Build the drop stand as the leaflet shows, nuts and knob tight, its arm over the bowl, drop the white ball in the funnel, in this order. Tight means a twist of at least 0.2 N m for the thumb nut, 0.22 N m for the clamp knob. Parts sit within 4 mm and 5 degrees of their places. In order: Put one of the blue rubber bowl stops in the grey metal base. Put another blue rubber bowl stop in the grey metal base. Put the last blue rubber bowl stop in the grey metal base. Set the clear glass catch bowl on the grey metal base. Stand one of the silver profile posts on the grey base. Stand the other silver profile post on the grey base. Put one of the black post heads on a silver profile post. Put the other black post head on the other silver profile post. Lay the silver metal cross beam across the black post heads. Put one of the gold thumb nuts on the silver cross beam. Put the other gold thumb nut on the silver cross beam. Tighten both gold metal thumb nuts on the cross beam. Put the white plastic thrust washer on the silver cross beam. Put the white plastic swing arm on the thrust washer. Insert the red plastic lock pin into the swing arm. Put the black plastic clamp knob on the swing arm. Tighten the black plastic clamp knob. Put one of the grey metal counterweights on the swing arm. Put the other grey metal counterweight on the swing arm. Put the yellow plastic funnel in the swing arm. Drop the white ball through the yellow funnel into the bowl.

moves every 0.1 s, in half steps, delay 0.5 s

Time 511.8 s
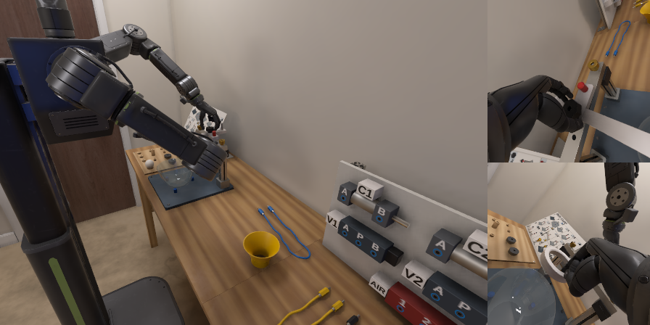C526 R428592487510588546519453586000t518537568i515540605m505537562r491534556l481532550e474567394 L462584513498600500400498505043t513488605i520433606m505433606r492466554l482467548e382496537

R501500494 L499498496504354501500e633440408
L498496498503376503500e614442408
R499498496 L498494498503418503500
hold
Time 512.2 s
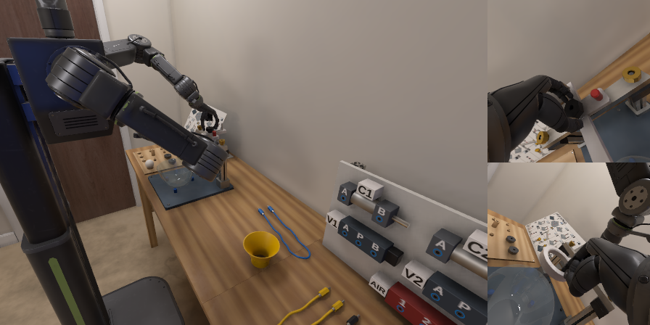C526 R429591486511588546519453586000t518537568i515540605m505537562r491534556l481532550e475566392 L462584514499600499424499435043t513488605i520433606m505433606r492466555l482467549e386505538

L496498499502486500500
hold
hold
hold
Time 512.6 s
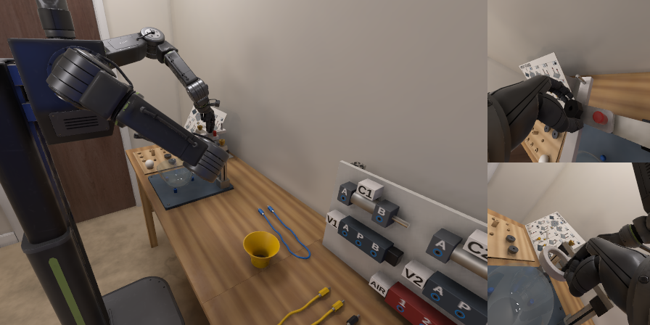C526 R430592485510588546519453586000t518537568i515540605m505537562r491534556l481532550e475566392 L463584514501600499490499400043t513488605i520433606m505433606r492466555l482467550e405499526

L498498498500502500500t500498500i500503500m501503500e506490491
R498500500 L498500498500504500500t500492500i500508500m501509500e506484489
L498498498500510500500t500497500i500503500m500504500e505480489
L498500498500516500500t500488498i499506499m500506498r500500499l501500499e502482490
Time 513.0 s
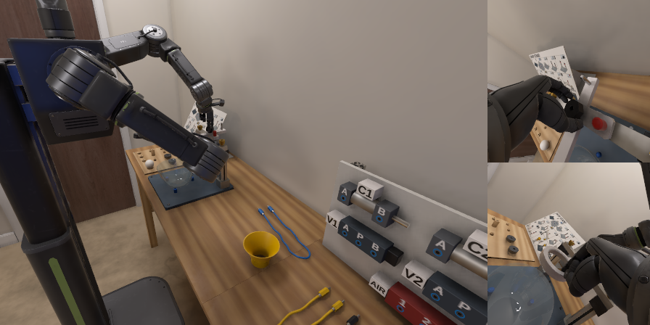C526 R430591485510588546519453586000t518537568i515540605m505537562r491534556l481532550e475566391 L462584514500600500501500400043t513488605i520433606m505433606r492466555l482467550e409497522

L498498498500530500500t502475493i499512497m499512496r500500497l501500498
L498498498500548500500t503466487i498518495m499516493
L498498500500580500500m499516494l500500498e453496537
L498498498500608502500t502467486i498519494m500517493r500500498l500500498e420524568
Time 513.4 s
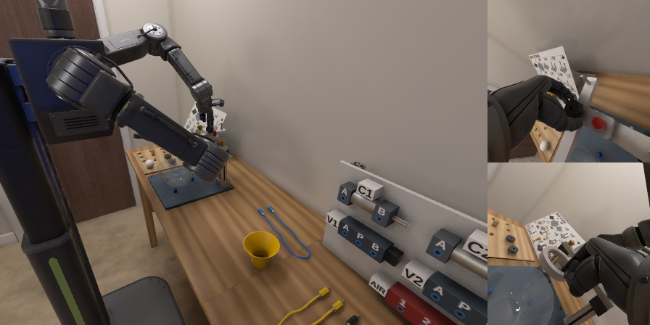C526 R430591485510588546519453586000t518537568i515540605m505537562r491534556l481532550e475566391 L463584514500600500500500400034t513484605i520438606m506438606r492466555l482467550e410496521

L497498497500628500500t502465485i498520494m500518493r500500498e386558592
L497498497500636500500t502464483i498520493m500519492r500500498l500500498e364582595
L496498499500638498500t502465484i498519494r500500498e359590582
L498498502500638498500t502468486i498517495m501517494r500500498l500499498e381568556
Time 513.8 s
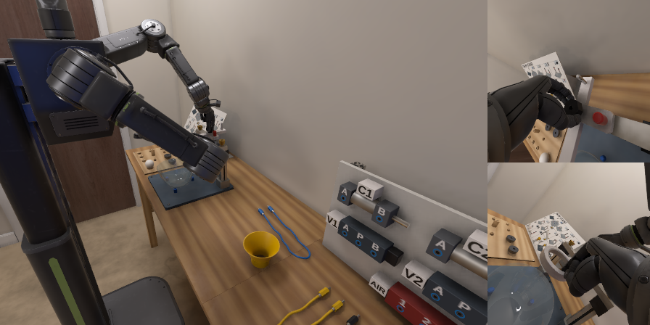C526 R430592485510588546519453586000t518537568i515540605m505537562r491534556l481532550e475566392 L463584514500600500481500402027t514479604i520440605m504441605r492466553l482467548e409493521

L498498502500628498500t501470487i498516495m501516494r500500498e415542533
L498498500498618498500t501471489i498515496m500515495l500499498
L500498500498606498500t500473490i498514496m499514495r500499498e483488502
L502498502498598498500t500474490l500499499e493510503
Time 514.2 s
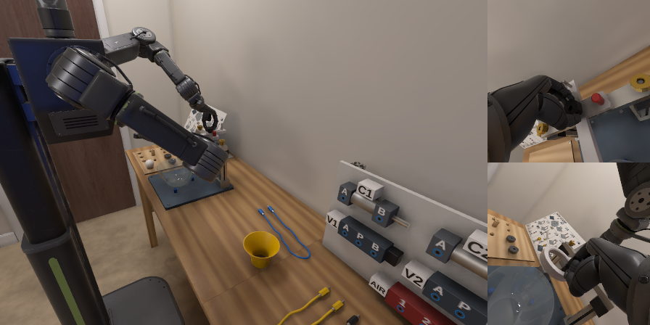C526 R429592485510588546519453586000t518537568i515540605m505537562r491534556l481532550e475566392 L463584513499600500423499437026t514479604i520441605m504441605r492466551l482467546e394499533

L503498503498592498500t500475491i498513496m500513495
L502498500498594498500r499499499
L500498498496608499500m501513496
L498498498496624499500t499475491
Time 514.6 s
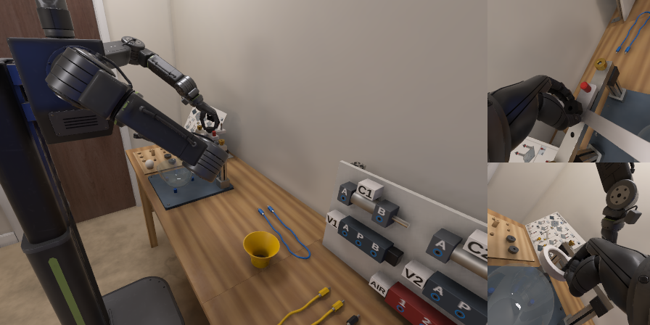C526 R429592485510588546519453586000t518537568i515540605m505537562r491534556l481532550e475566392 L462584513498600501400498503026t514480604i520441605m505441605r492466548l482466544e378507540

L500498498496636499500e577560478
L501498496496636499500
L501498496496626501500e603520459
L499498494498614502500e604492453
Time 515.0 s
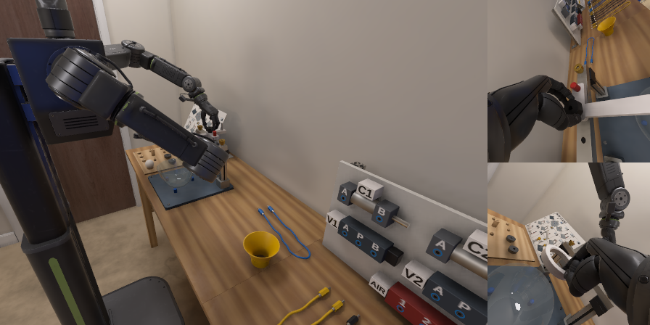C526 R430592485510588546519453586000t518537568i515540605m505537562r491534556l481532550e475566392 L462584514499600502416498554026t514480604i520441605m504441605r492465547l482465543e377510541

L499498496498590502500e592466455
L499498496500558500500
hold
Lt499474491m499514495r500499500
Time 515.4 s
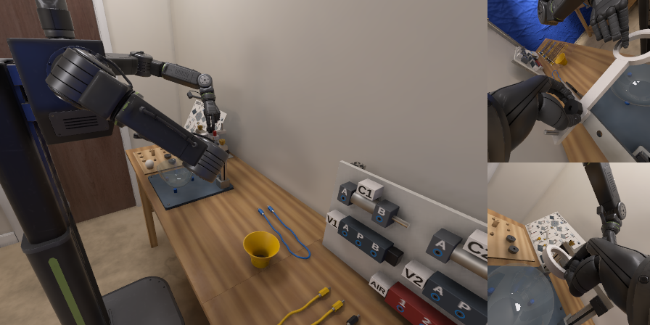C526 R430592485511588546519453586000t518537568i515540605m505537562r491534556l481532550e475566392 L463584514500600501473499596027t514479604i520441605m506440605r491464547l482465543e386520539

hold
hold
L501498496500488502500t499478493i499511497m500511496
L501498496500472500500t500491498i500504499m500504499
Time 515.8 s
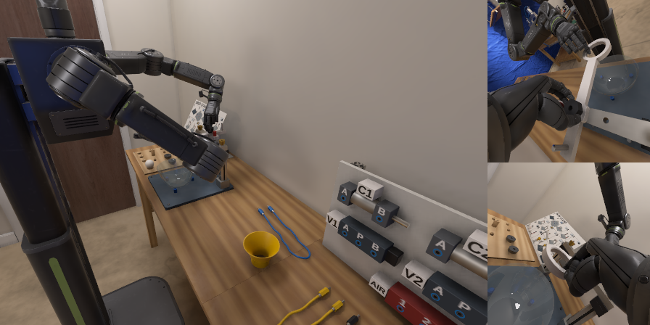C526 R430592485510588546519453586000t518537568i515540605m505537562r491534556l481532550e475566392 L462584514501600500520500598027t514480604i520441605m506440605r491464547l482465543e400517532

Re502498502 L499498496500434500500t501500500i500499500m500499500e456488525
L498498498500400500500t501501500i499498500m500499500
L497500497500374500500t501501500i499498500m500498500
L498498498500364498500t500501500i500498500m500498500
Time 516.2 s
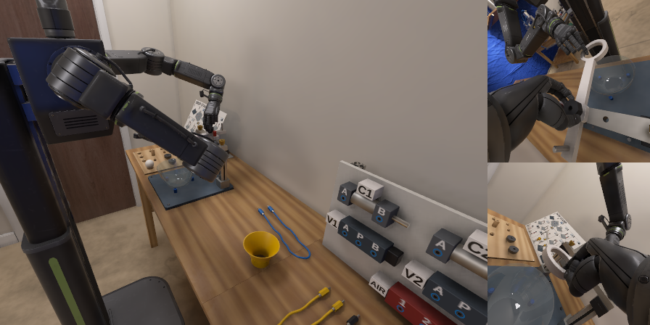C526 R429592485510588546519453586000t518537568i515540605m505537562r491534556l481532550e475566392 L462584514500600500522500598027t513480604i520441605m505440605r491464547l482465543e401516532

L498498498498364498500t500505500i500495500m500495500r500501501l500500501
L498496498498368498500t500507500i500493500m500494500r500502503l500502502e449436509
L499496496499390496500t500505500i500495500m500497500r500503504l501503503
L499496494499414496500i500499500r500501505l500501503
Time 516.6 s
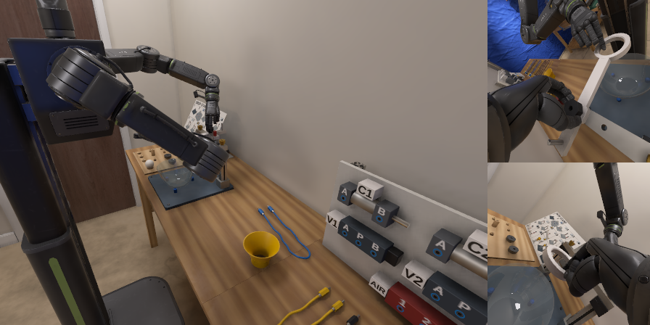C526 R430592485510588546519453586000t518537568i515540605m505537562r491534556l481532550e475566392 L463584514499600501484499599031t513482605i520439605m505439605r491464547l482465543e395515535

L499496494499436496500l500500503e532412468
L497496495498446500500r500500502l501501502e524444477
L497496495498448500500t499499500r500500502l501501502
L497498493500436502500l501500501
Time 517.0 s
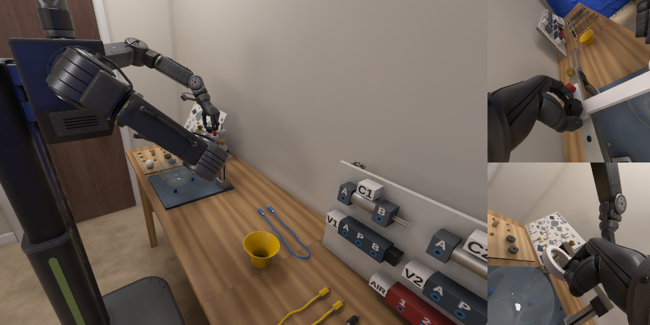C526 R429592485510588546519453586000t518537568i515540605m505537562r491534556l481532550e475566392 L462584515498600501421498561042t513488605i520433605m505433606r491465549l481466544e381508540

L498498498500408500500r500500502l500500501
L502496500502382498500l500500501e498572518
L503492503503364495500l500500501
L504494501503358495500e567536484
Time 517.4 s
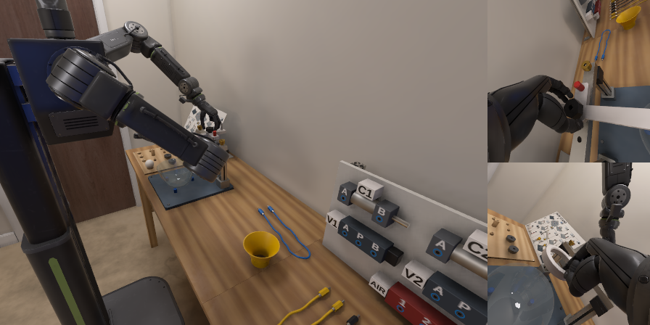C526 R430592485510588546519453586000t518537568i515540605m505537562r491534556l481532550e475566392 L462584514500600500404499527043t513489605i520433605m505433606r492466553l482468548e384494536

L502496498503358497500e594512465
L501498496502358498500e617478442
L499500496502360500500e628452420
L498496498504378501500e615444415
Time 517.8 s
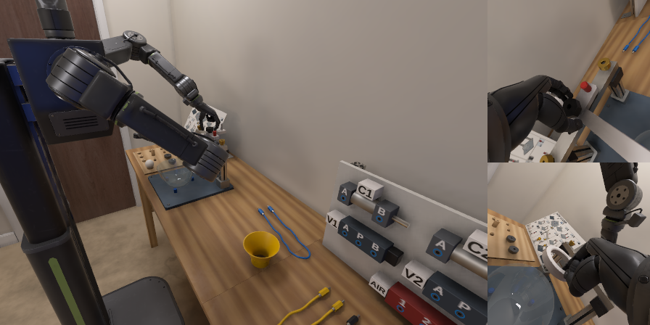C526 R429592485511588546519453586000t518537568i515540605m505537562r491534556l481532550e475566392 L462584514498600499403498476042t512488605i520433605m505433606r492466555l482468549e381502539

L498496498504420501500
L498496498503460503500
hold
hold
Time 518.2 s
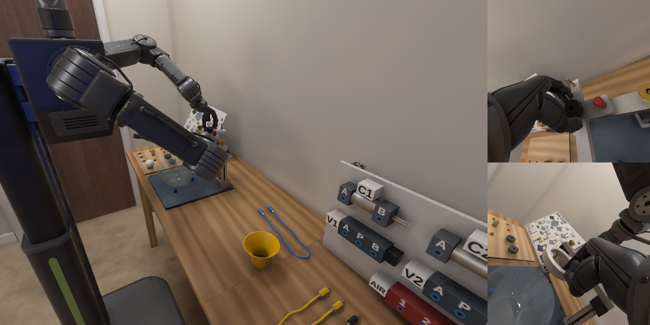C526 R430592485510588546519453586000t518537568i515540605m505537562r491534556l481532550e475566392 L463584514500600498449499414042t512488605i520433605m505433606r492466555l482468550e393505535

hold
hold
L498498498
Lt500495500i500505500m500505500e503494497
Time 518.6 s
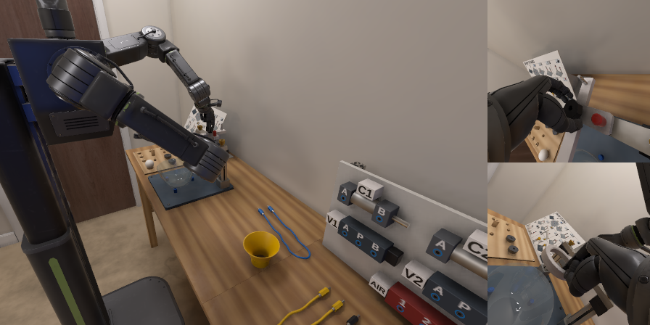C526 R430592485510588546519453586000t518537568i515540605m505537562r491534556l481532550e475566392 L463584514501600500490500400042t512488605i520433605m505433606r492466555l482468550e407498525

L497498497500502500500t500489500i500511500m500511500
L497500497500506500500t501495499i499502500m500502499e504484491
L498500498500512500500t501484497i499506499m500507498r500500499l500499499e502480490
L498498498500522500500t503471490i498512497m500512495r500500497l501500498
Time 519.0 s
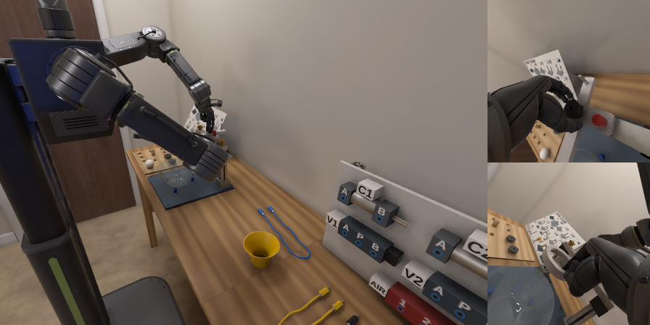C526 R430592485510588546519453586000t518537568i515540605m505537562r491534556l481532550e475566392 L463584514500600500491500400042t512488605i520433605m505433606r492466555l482468550e408498524

L498498498500536500500t504464484i498519494m500518493l501500498
L498498500500556500500l501500498
L498498500500580500500t503465484i498521494m500520492r500500498l501500498e446500539
L496498499500598500500t502465484r500500498e419524562
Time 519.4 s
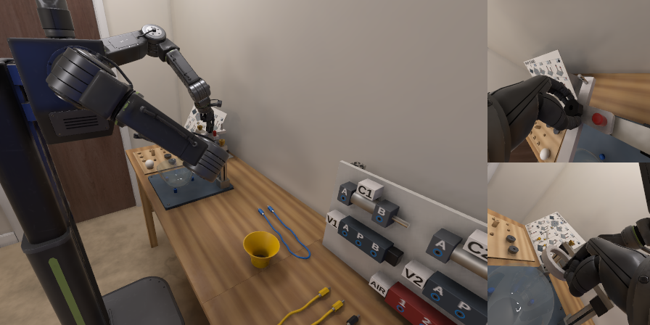C526 R430592485510588546519453586000t518537568i515540605m505537562r491534556l481532550e475566392 L462584514500600500490500400031t513483605i520439605m505439606r492466555l482468550e408497523

L497498497498610500500r500500498l500500498e395554577
L498498500498614498500t502466485i497518494m498518493r500500498l500500498e383572577
L498498500498614498500t503469487i497516495m498517494r500500498e383572565
L498498500500614498500t503471489i498514496m499516495r500499498l500499498e400554546
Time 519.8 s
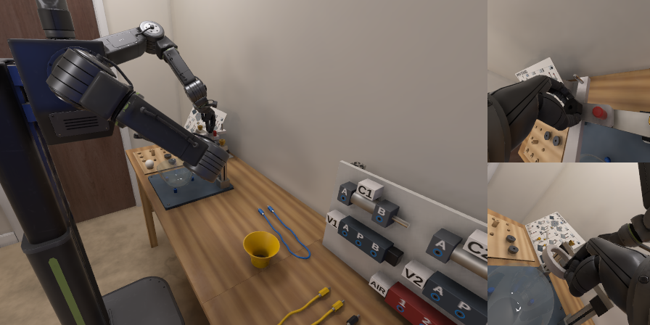C526 R430592485510588546519453586000t518537568i515540605m505537562r491534556l481532550e475566392 L463584514500600500468500405027t514479604i520440605m505440605r492466552l483467547e406494524

L498498500500614498500t502472490m501515495e424540528
L500498500500598498500t502473490i498513496m501514495e451526516
L502498500499564496500t502474490r500499499l500499499
Lt502475491i498512496m499513495
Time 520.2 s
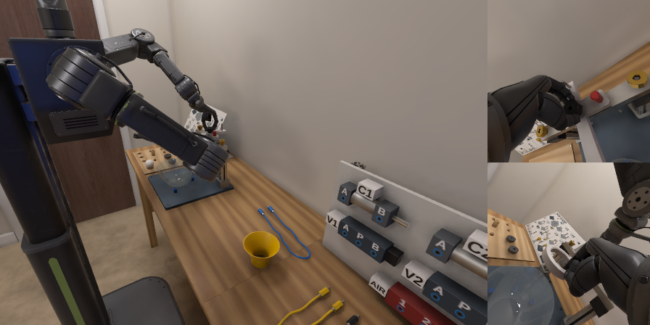C526 R429592485510588546519453586000t518537568i515540605m505537562r491534556l481532550e475566392 L462584513499600500420499440026t512479604i520441605m505440605r492467550l482467545e392500534

L500498498i498512497
L499498496500502500500t501474491r499499499l500499500
Lt501472489i498514496m500514495
Lt501477492i499511497m500511496
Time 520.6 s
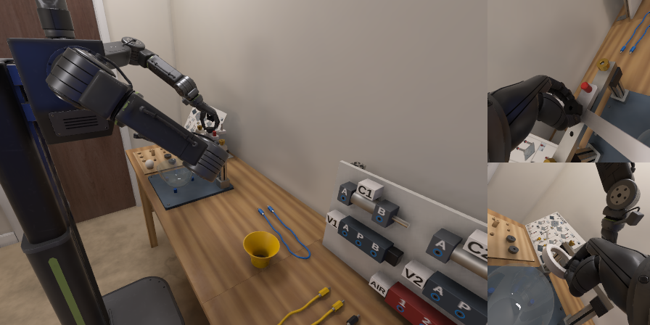C526 R429592485510588546519453586000t518537568i515540605m505537562r491534556l481532550e475566392 L462584514499600501400499496027t513480604i520441605m506440605r492466548l482466543e378507541

L500498498500490500500t500491498i500504499m500504499r501500500
L500498498500474500500t500501500i500499500m500499500l500501500
L498498498500440500500t500501500
L498498498500404500500t501501500i499498500m500498500
L500498498500376500500t501501500i500497500m500498500e558532486
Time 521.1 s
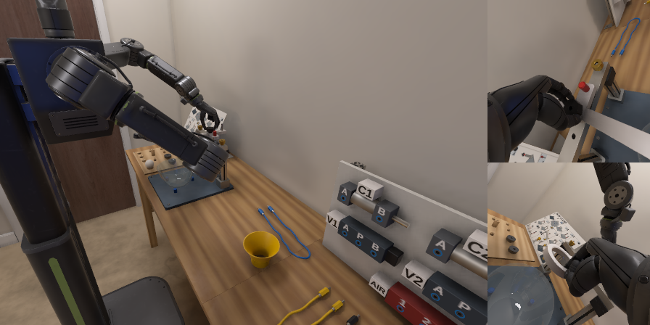C526 R429592485510588546519453586000t518537568i515540605m505537562r491534556l481532550e475566392 L462584514500600500400500504027t513480604i520441605m504440605r491464547l482465543e376508541

L500498498502364498500t501505500i500495500m500495500r500501501l501500501e588514474
L501498496502360498500t500507500i500494500m500494500r499500503l500500502e614476457
L501498494504360499500t500505500i500497500m501497500r499501503l500501502e635434433
L501498496504360501500r500501506l500501505e645404407
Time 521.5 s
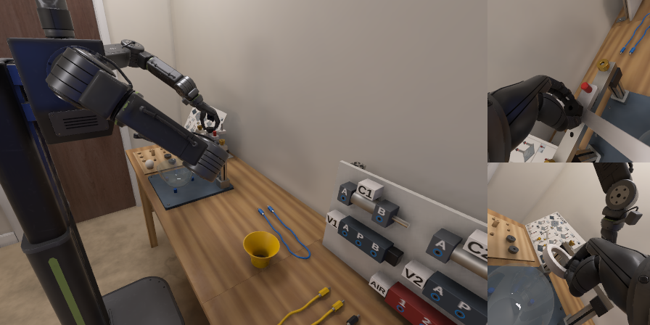C526 R429592485510588546519453586000t518537568i515540605m505537562r491534556l481532550e475566392 L462584514499600500401499485031t512482604i521439605m504439605r492464547l481465543e377510541

L498496500504360501500l500500503e639400387
L498492502503358503500l500500502e622416381
L498492502504362501500t500499500r500500502l501501503e601438385
L500492498504398501500e570466415
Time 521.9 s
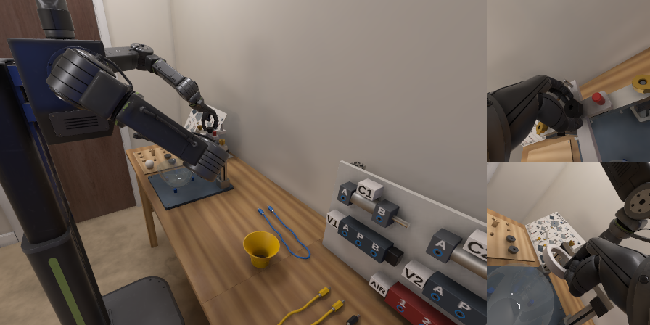C526 R430592485511588546519453586000t518537568i515540605m505537562r491534556l481532550e475566392 L462584514500600498438499422042t513488604i520433605m505433605r492465549l482466544e388513538

L500492498502442500500e540484449
L500494498
hold
hold
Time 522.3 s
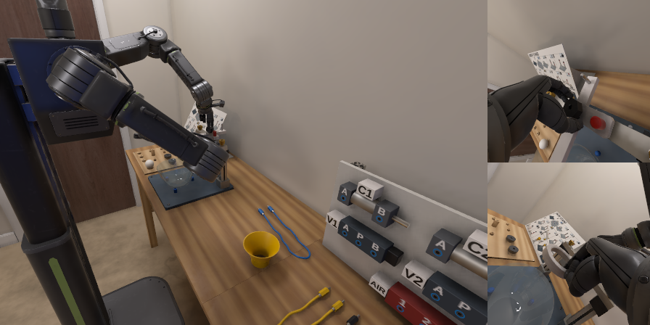C526 R430592485510588546519453586000t518537568i515540605m505537562r491534556l481532550e475566392 L462584514500600499512499401043t513489604i520433605m505433605r492466554l482466548e409498523

hold
hold
Lt499498500i500502500m500502500
Lt499492500i500508500m500508500
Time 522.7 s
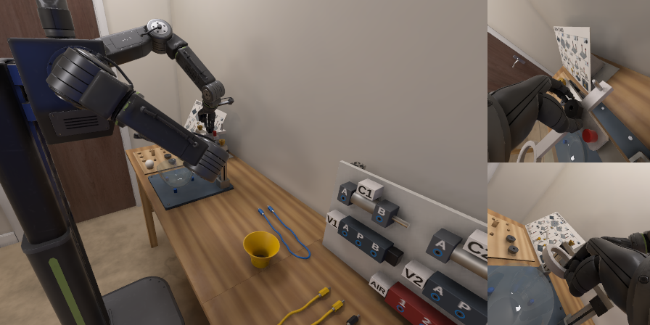C526 R430592485510588546519453586000t518537568i515540605m505537562r491534556l481532550e475566392 L463584514500600500545500411042t513488604i520433605m505433605r492466555l482468550e417493512

L496500499t500496500i500504500m500504500
Lt501485497i499507499m500507498r500500499l500499499
Lt502474492i498511497m499512496r500500497l500500498
Lt502477493m499511496
Lt502478493l501500498
Lt503476492i499511497m500511496r500500498l501500498
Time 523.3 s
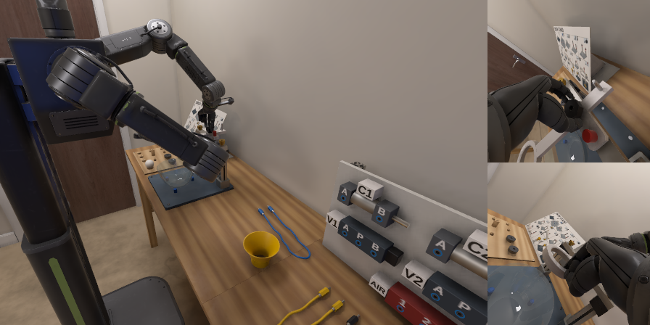C526 R430592485510588546519453586000t518537568i515540605m505537562r491534556l481532550e475566392 L463584514500600500545500411037t512486604i520436605m505436605r492466555l482468550e418493512

L496498499500504500500t503474491i499514497m500514496r500500498
L496498499500508500500r499500498l500500498
L498498500500514500500r499500498l500500498
L498500500500528500500t502473490i498514496r500500498
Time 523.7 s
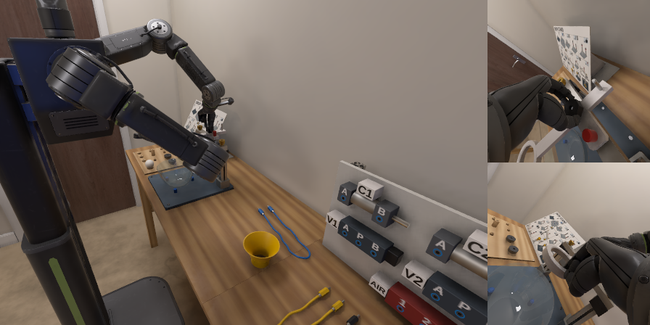C526 R430592485510588546519453586000t518537568i515540605m505537562r491534556l481532550e475566392 L463584514500600500545500411028t512480604i520440605m505440605r492466553l482467549e418493512

L498500500500546500500t502472489m500513495r500499498l500500498
L498500500500574500500t502471489i498515496r500499498
L498498500500598500500t502470489m500514495l500499499
L497500497500614500500t502468487i499517495m500515494r500499499e441492555
L497500497498622500500t503466485i498518494m500516493e416522584
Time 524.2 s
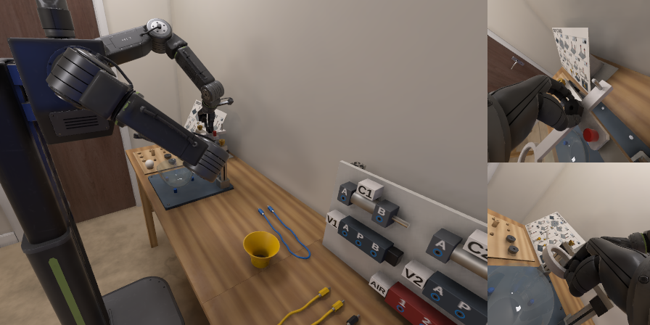C526 R430592485510588546519453586000t518537568i515540605m505537562r491534556l481532550e475566392 L462584514500600500542500409027t513480604i520440605m505441605r492466550l483467546e417493512

L497500495498624500500t502465484m500517493l500499499e390560609
L498500498498626500500t502466485m500516493r500499499e373584611
L498500498500626498500t501467486m501516494e366600600
L498500498500624498500t500468486l500499500e373588577
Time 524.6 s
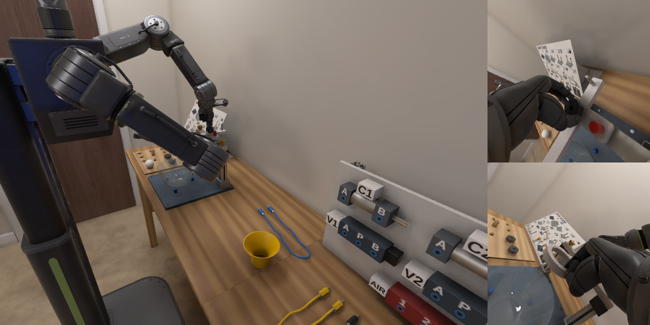C526 R430592485510588546519453586000t518537568i515541605m505537562r491534556l481532550e475566392 L463584514500600500508500400027t513480604i519440605m504441605r492465548l482467544e414490515

L498500498500610498500e392566552
L500500498500592498500t496469487i499518495m501514495
L501500496498570498500t493469487i500518495m501513495e451520516
L501500496498552498500t490469488m501511496
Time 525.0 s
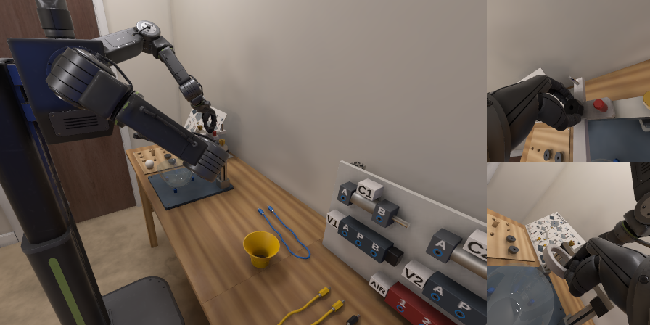C526 R429592485510588546519453586000t518537568i515541605m505537562r491534556l481532550e475566392 L462584514499600500443499418026t514479604i519440605m504441605r492465547l482466543e399495530

L500500498498534498500t488470488i500517495e480510506
Lt486473489i499514496m501510496
Lt484475490i499513496m501510496
Ri500498499 Lt484477491i500512497m501509497
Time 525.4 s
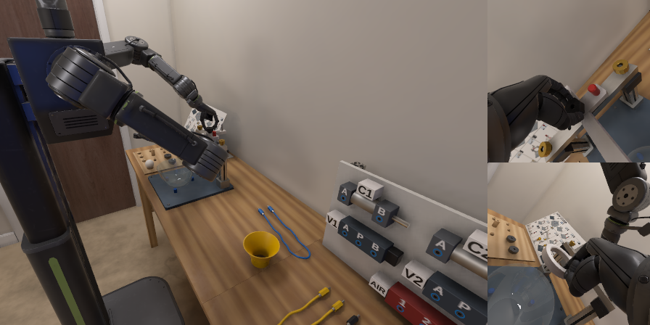C526 R429592486510588546519453586000t518537568i515541605m505537562r491534556l481532550e475566392 L462584514499600501408499462026t520479604i518440605m504443605r492464547l482465543e381507540

Li500511497
Lt485478492m501509497
Ri500497499 Lt488479493i499510498
Ri499500500 Lt495490498i499505499m501504499
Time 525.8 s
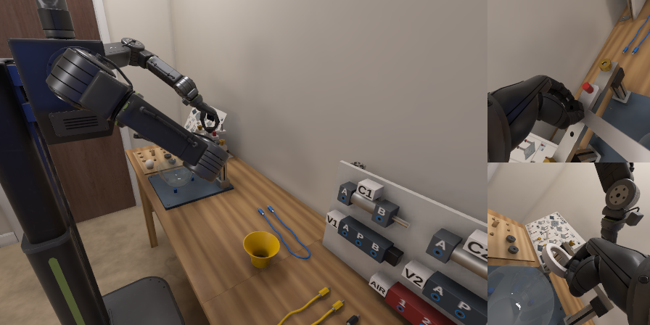C526 R429592485511588546519453586000t518537568i515542605m505537562r491534556l481532550e475566392 L462584514500600500401501490024t521478604i519441605m504442605r492464547l482465543e377508541

L498498498t500500499i500499500m500500501
Ri500499500 Lt500501500i500499500m500499500
Lt499501500i500498500m500498500
Ri500497499 L499498496t498502500i500498500m500498499
Ri500495498 Lt498503500i500497500m500497500
Lt495509500i500493500m500493500r500500501l500500502
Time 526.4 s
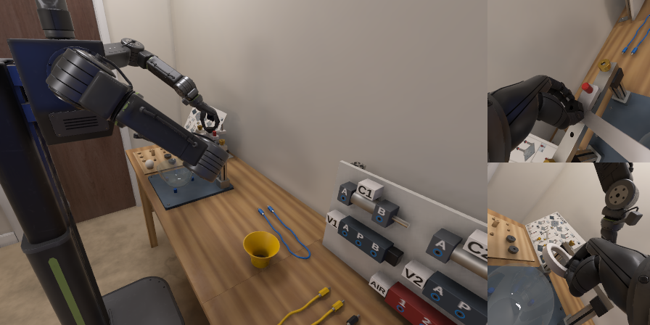C526 R429592485510588546519453586000t518537568i514542605m505537562r491534556l481532550e475566392 L462584514501600500401501490025t521479604i521441605m504442605r492464547l482465543e377508541

Ri500496499 Lt492509500i500495500m501495500r500502505l500502504
Ri500496499 Lt493505500i499498500r500501504l501503504
Ri500497499 Lt496500500i499500500m501499500r500503504l501501504
Ri500499499 L499496496r500502503l500500502
L498492498l500500502
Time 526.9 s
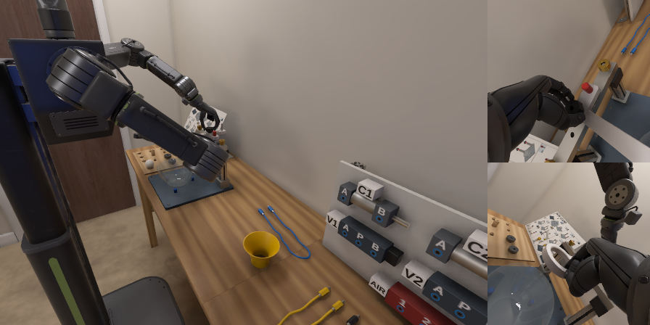C526 R430592485510588546519453586000t518537568i514540605m505537562r491534556l481532550e475566392 L462584514501600500400501491031t521482604i521438605m504439605r492464547l482465543e377508541

L498484498
L498476498t499500500r500499501
Ri499502501 L499474496l500500501
L499476496r500499501
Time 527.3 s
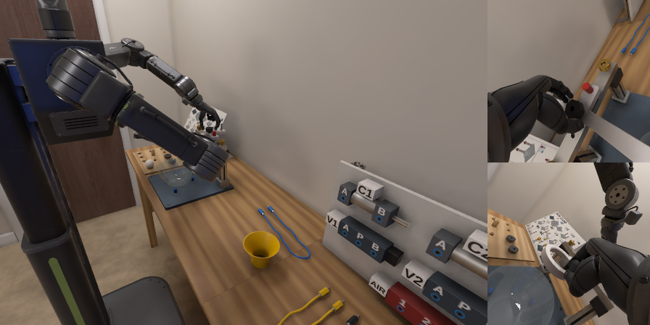C526 R430592485510588546519453586000t518537568i515538604m505537562r491534556l481532550e475566392 L462584514501600500400501491043t514489604i520434605m505434605r492466551l482467547e377508541

Ri500501500 L498484498r500500501
Ri499501500 L498490498r500500501
hold
hold
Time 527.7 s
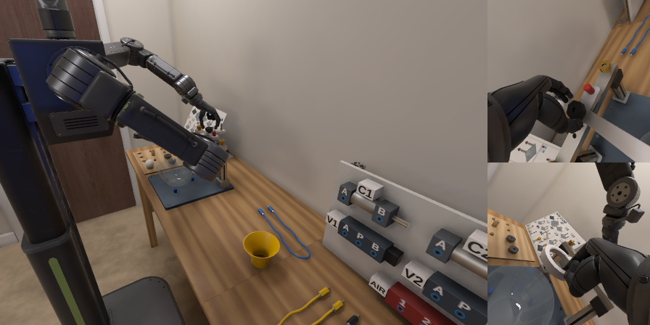C526 R430592485510588546519453586000t518537568i515538604m505537562r491534556l481532550e475566392 L462582514501600500400501491042t513488604i520434605m505434605r492467554l482467549e376507541

hold
hold
hold
Ri499502501
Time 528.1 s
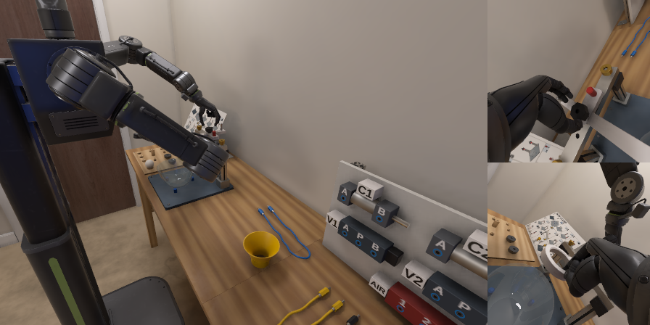C526 R429592485510588546519453586000t518537568i515538604m505537562r491534556l481532550e475566392 L462579514501600500400501491042t513488604i520434605m505434605r492467555l482467550e375506541

R501498496
R501492496i499502501
R501486496
R499474496
R498468498
R498466498
R498472498
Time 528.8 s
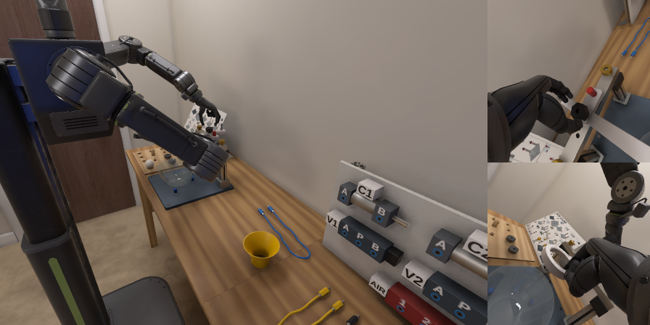C526 R429592485510588546519453586000t518537568i514540605m505537562r491534556l481532550e475566392 L462579514501600500400501491042t513488604i520434605m505434605r492467555l482467550e375506541

R498482498
hold
hold
hold
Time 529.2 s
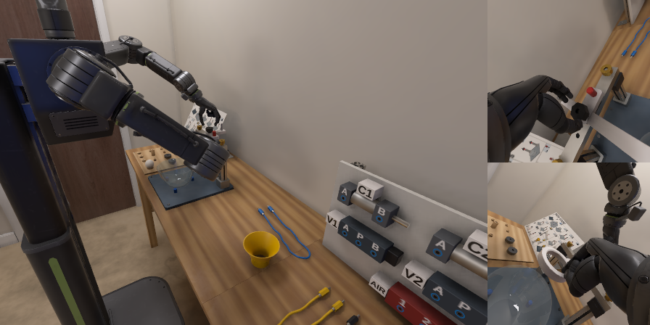C526 R430588485510588546519453586000t518537568i514540605m505537562r491534556l481532550e476565392 L462579514501600500400501491042t513488604i520434605m505434605r492467555l482467550e375506541

L491490504500504500500t500503500i500497500m500497500
L479482514500508502500t500506500i500494500m500494500
L450482532500516502500e437500509
L424488549500522500500e401516511
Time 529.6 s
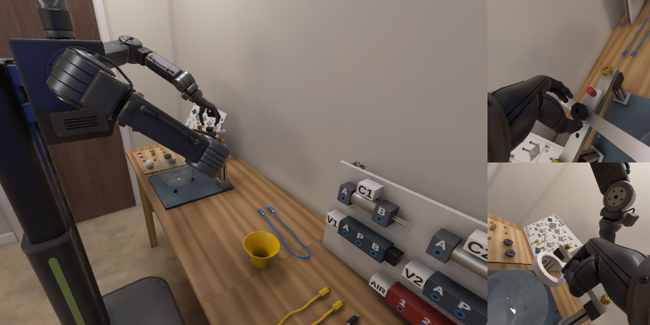C526 R430585485510588546519453586000t518537568i514540605m505537562r491534556l481532550e476564393 L462579514501600500400501491042t513488604i520434605m505434605r492467555l482467550e375506541

L400504566500528500500e373536509
L387518578500530500500e365544501
L380530582500532500500
L380534582500532500500
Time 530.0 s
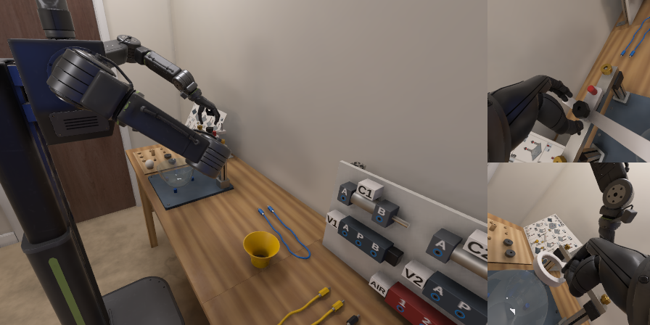C526 R430585485510588546519453586000t518537568i514540605m505537562r491534556l481532550e476564393 L461577515500600500400500494050t512492604i520429605m505430605r492467555l482467550e374505541

L382536583502534500500
L384536581502534502500
L389544578500534502500
L394556571500532502500
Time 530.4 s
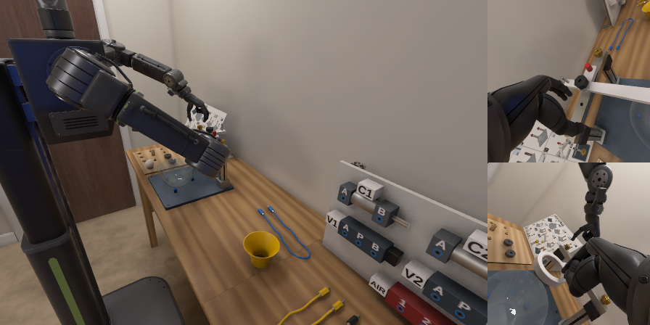C526 R429585485510588546519453586000t518537568i514540605m505537562r491534556l481532550e476564393 L445578526500600500400500509054t512494604i520428605m505428605r492467555l482467550e355509543

L407578561500532500500
L419596552500532500500
L430612546502534500500
L438622542502534500500
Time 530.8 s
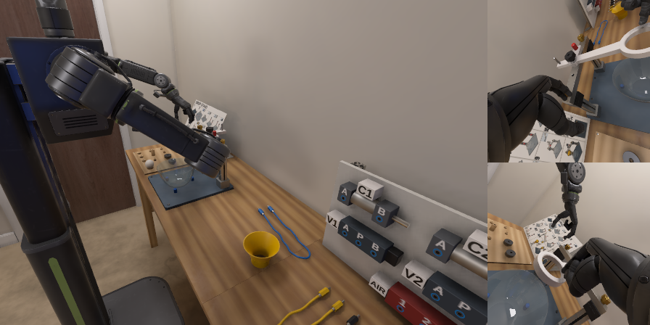C526 R429585485510588546519453586000t518537568i514540605m505537562r491534556l481532550e476564393 L426584540500600501404500527054t512494604i520428605m505428605r492467555l482467550e336515539

L440628542502532500500
L438628540502532500500e561558513
L443622537502530500500e558576507
L450610530502526500500e548582496
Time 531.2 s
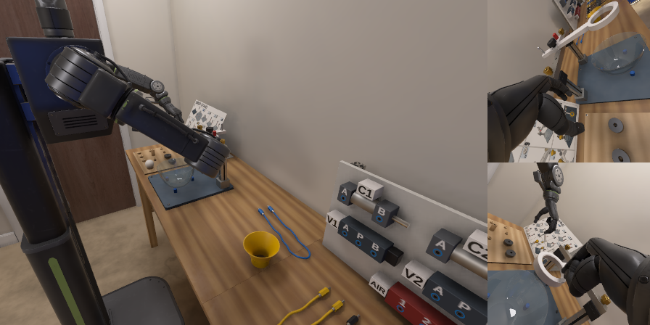C526 R429585485511588546519453586000t518537568i514540605m505537562r491534556l481532550e476564393 L411597550500600499410501544054t512494604i520428605m505428605r492467555l482467550e331519537

L465584519502518500500e538574494
L477558509
L489530502
L494512499502502500500
